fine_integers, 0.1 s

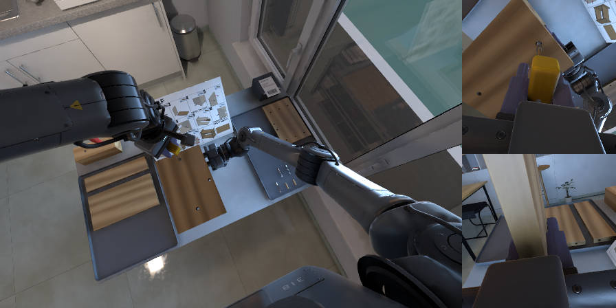R 466 38 207, 0 100 2, 100 0 -1, 20. L 464 58 431, 3 -2 -100, 62 -78 4, 26. Base. Camera 209 -21 960, 30 -13 -94, -40 -92 0
46643,3824,20684,-12003,-11883,-12176,2020,46362,5807,43089,29354,10276,366,2551,0,0,0

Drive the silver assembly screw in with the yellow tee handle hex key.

46678,3897,20692,-12051,-11970,-12105,35,46105,5892,42040,30167,7833,68,3,-7,-6,0
